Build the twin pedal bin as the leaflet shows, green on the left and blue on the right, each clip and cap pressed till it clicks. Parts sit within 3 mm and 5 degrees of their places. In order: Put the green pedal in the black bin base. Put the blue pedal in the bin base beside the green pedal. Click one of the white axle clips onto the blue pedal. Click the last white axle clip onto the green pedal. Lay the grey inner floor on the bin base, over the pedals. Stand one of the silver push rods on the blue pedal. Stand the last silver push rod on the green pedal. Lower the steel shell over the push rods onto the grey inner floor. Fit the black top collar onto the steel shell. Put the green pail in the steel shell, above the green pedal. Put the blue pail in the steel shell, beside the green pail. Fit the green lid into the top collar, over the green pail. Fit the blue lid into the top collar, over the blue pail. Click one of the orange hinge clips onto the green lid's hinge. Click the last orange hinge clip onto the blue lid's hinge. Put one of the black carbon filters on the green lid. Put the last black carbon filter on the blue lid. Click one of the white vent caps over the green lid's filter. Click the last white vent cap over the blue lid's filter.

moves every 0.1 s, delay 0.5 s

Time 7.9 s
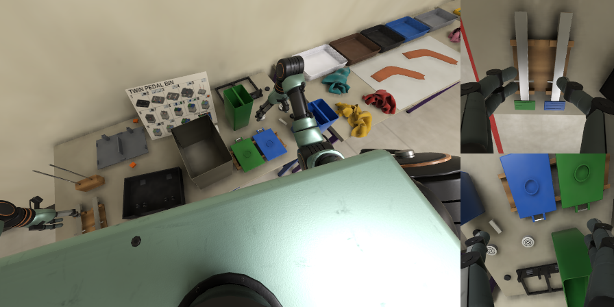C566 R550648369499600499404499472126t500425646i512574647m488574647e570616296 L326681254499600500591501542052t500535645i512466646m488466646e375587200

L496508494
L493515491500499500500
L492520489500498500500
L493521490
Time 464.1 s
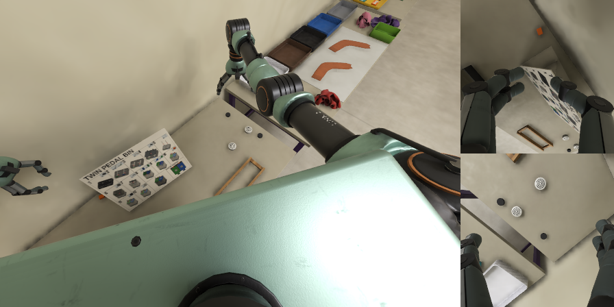C566 R507637394499599487400498492126t500416640i512582642m488583641e532577324 L330638283500600499492501600035t500527645i512475647m488475647e370582212

hold
hold
hold
hold
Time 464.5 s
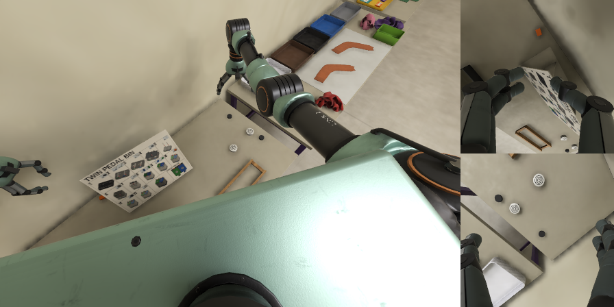C566 R507637394499599487400498492126t500416640i512582642m488583641e532577325 L330638284499600499492501600035t500527645i512475647m488475647e369582213

hold
L500503498500498500500
L497510498500496500500
L493518498501494500500
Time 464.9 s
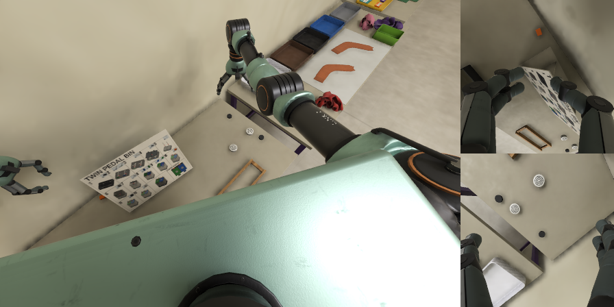C566 R507637394499599487400498492126t500416640i512582642m488583641e532576325 L330638284500600499492501600035t500527645i512475647m488475647e370582214

L490523497501492501500
L488526495501490501500
L487527494501489500500
L488528495501489500500
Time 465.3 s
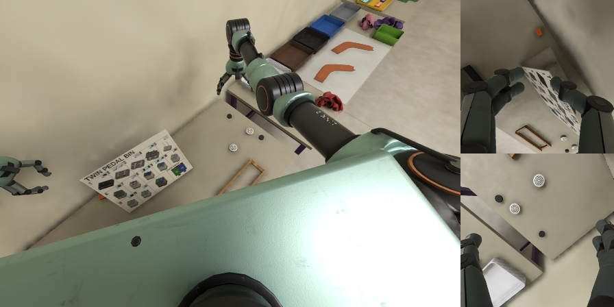C566 R507637394499599487400498492126t500416640i512582642m488583641e532577325 L330639284499600499491501600035t500527645i512475647m488475647e370583214

L489529497501490501500
L491529499500491501500
L492530500500492501500
L494531500500492501500
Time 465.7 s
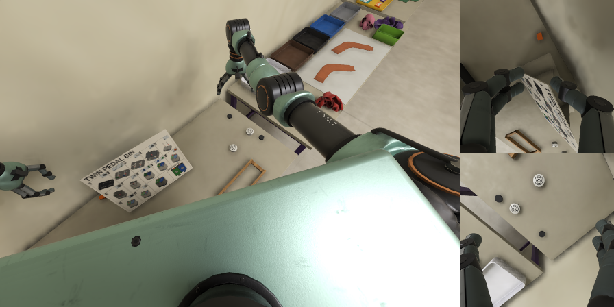C566 R507637394499599487400498492126t500416640i512582642m488583641e532577325 L324650283500600500478500597035t500527645i512475647m488475647e373589218

L495529499500493501500
L496526499500493501500
L497521499501495501500
L499514499501496500500
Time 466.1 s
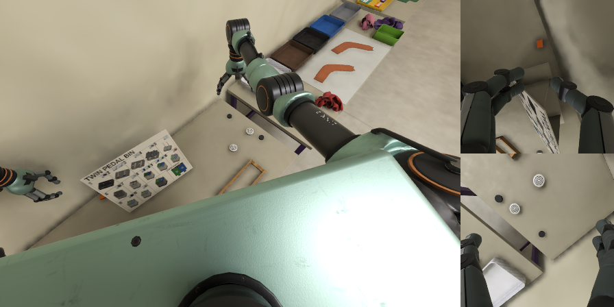C566 R507637394499599487400498492126t500416640i512582642m488583641e532577325 L320661282500600501465499594035t500527645i512475647m488475647e375593223

L500509499
L501504500500499501500
hold
hold
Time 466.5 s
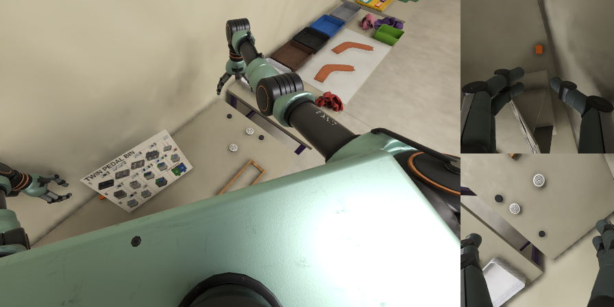C566 R507637394499599487400498492126t500416640i512582642m488583641e532577325 L317675282499600501455499589035t500527645i512475647m488475647e379596233

hold
hold
hold
hold
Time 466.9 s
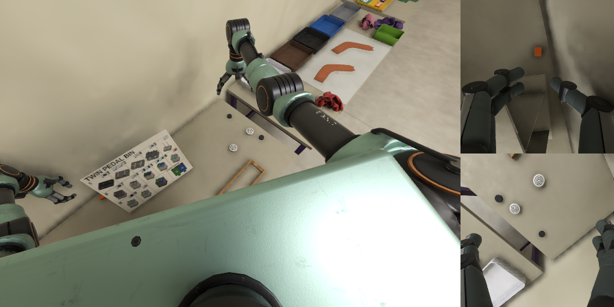C566 R507637394499599487400498492126t500416640i512582642m488583641e532577325 L316679282500600502452498588035t500527645i512475647m488475647e379596236

R502499498
hold
R502500498 L502499499
hold
R502500498 L502500499
R502500498 Le500501505
L502500499
R502500497
